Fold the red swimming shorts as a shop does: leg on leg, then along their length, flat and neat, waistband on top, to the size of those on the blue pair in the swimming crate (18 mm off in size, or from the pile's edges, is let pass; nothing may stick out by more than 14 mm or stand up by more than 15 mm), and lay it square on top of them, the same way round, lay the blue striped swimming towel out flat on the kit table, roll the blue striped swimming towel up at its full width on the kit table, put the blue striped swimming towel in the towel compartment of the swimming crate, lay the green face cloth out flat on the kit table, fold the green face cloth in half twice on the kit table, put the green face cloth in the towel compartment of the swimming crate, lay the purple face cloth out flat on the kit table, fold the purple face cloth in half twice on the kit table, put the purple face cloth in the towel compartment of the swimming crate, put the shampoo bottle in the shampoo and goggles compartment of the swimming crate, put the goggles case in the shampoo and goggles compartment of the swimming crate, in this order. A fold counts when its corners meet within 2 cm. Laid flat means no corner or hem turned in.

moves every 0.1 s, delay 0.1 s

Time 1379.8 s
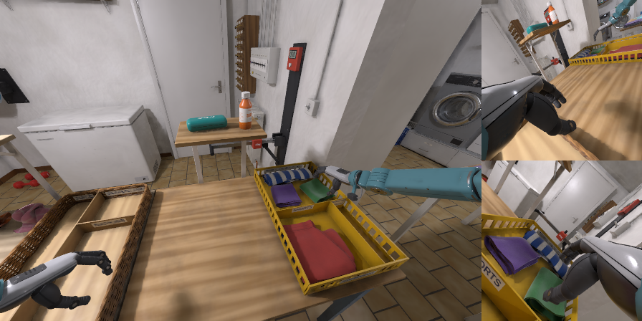C533 R585617379485594531460466585073t515503624i521590626m504590626e616538289 L413608283539592507470519406041t515481625i521425625m504425625e367539196 E487534

hold
hold
hold
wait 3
Re503507497
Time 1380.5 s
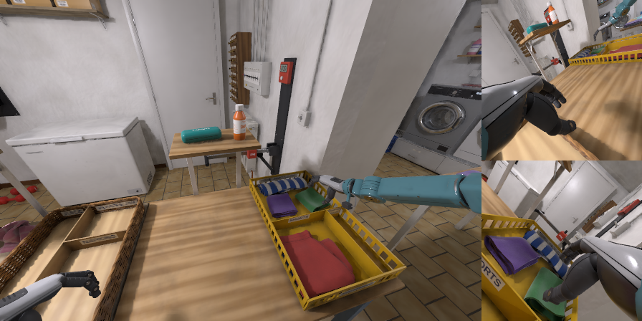C531 R582618381485594530458466584073t515503624i521590626m504590626e615539291 L412609281539592508472519406041t515481625i521425625m504425625e368540193 E486532

hold
Re504508495
hold
Re503507496
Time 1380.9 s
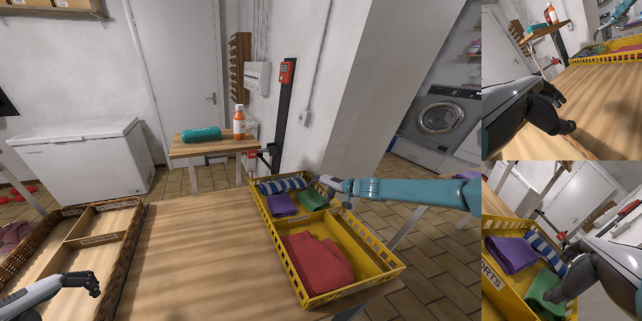C531 R582618381485594530458466584073t515503624i521590626m504590626e616541290 L412609281539592507472519406041t515481625i521425625m504425625e368540193 E486532

hold
Re503507495
hold
hold
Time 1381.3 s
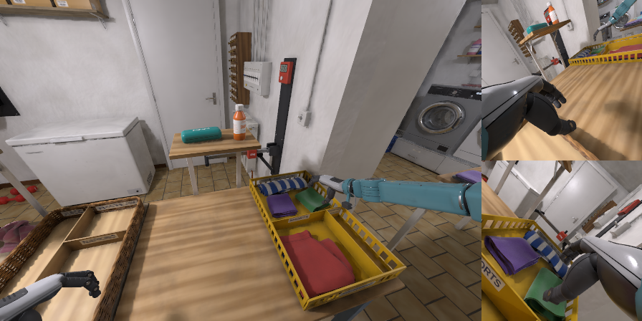C531 R582618381485594530458466584073t515503624i521590626m504590626e617543288 L412609281539592508472519406041t515481625i521425625m504425625e368540193 E486532

Re502505496
hold
hold
Re502506496
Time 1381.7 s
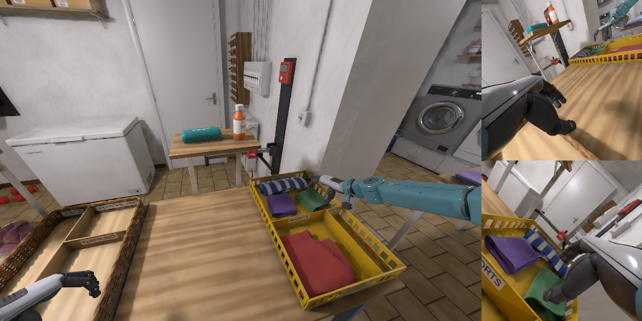C531 R582618381485594530458466584073t515503624i521590626m504590626e618545287 L412609281539592508472519406041t515481625i521425625m504425625e368540193 E486532

hold
Re502508496
hold
Re502509495
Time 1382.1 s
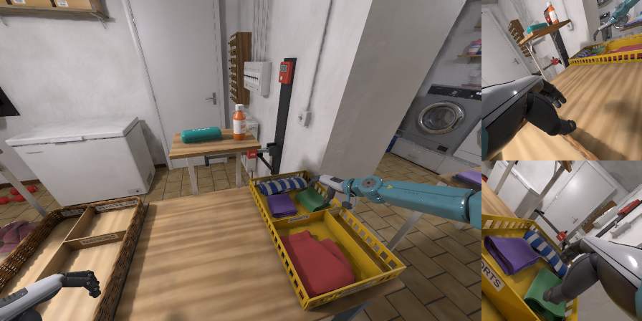C531 R582618381485594530458466584073t515503624i521590626m504590626e619548286 L412609281539592507472519406041t515481625i521425625m504425625e368540193 E486532

Re502511495
Re502511494
hold
hold
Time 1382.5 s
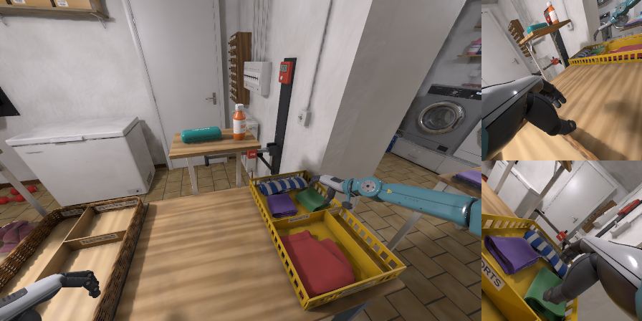C531 R582618381485594530458466584073t515503624i521590626m504590626e619552284 L412609281539592507472519406041t515481625i521425625m504425625e368540193 E486532

hold
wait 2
R496495503502500501500
R489485509505501505500
R479470516509503510500
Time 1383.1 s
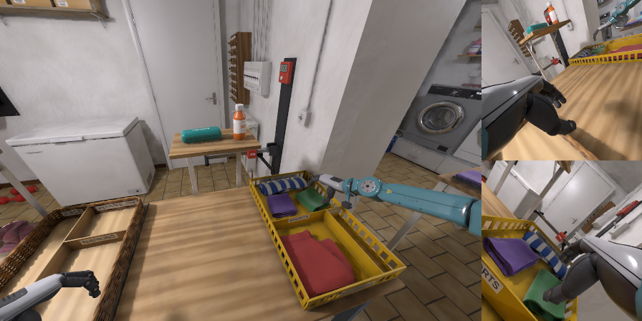C531 R581616382483593532459464584073t515503624i521590626m504590626e619552284 L412609281539592508472519406041t515481625i521425625m504425625e368540193 E486532

R471455522513505515500
R466438527516507520500
R464425528518509525500e494501508
R467414526519512528500e493502509
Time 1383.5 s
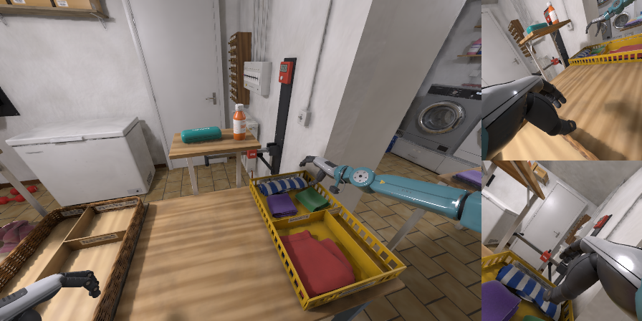C531 R568594392465578552478440577073t515503624i521590626m504591626e618551286 L412609281539592508472519406041t515481625i521425625m504425625e368540193 E486532

R474409521517515531500
R481406516514517533500
R488413508509517534500
R494424501504518534500e490498512
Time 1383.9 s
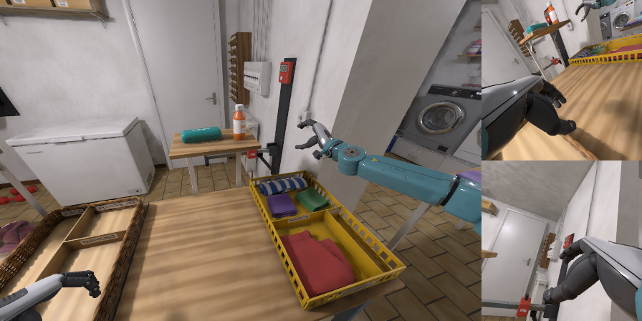C531 R557550402451541577532426559073t515503624i521590626m504591626e614549291 L412609281539592507472519406041t515481625i521425625m504425625e368540193 E486532

R496438494498517533500e489500512
R495454487491514530500e489497512
R492468481486511525500e490494511
R486481475481507520500e490493511
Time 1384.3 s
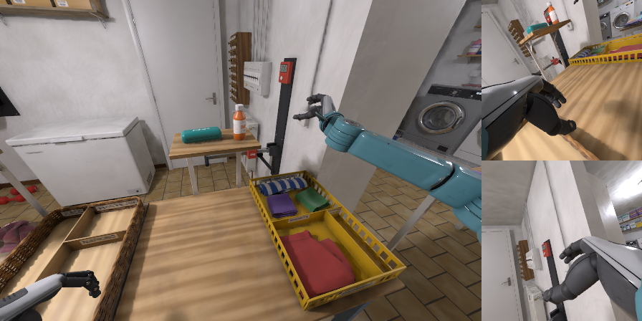C531 R555530398453528584568451554073t515503624i521590626m504591626e611549295 L412609281539592508472519406041t515481625i521425625m504425625e368540193 E486532

R482490470479503516500e490493510
R480496466479500511500e491493509
R480500464480498506500e492493508
R482503465481496502500e494494506
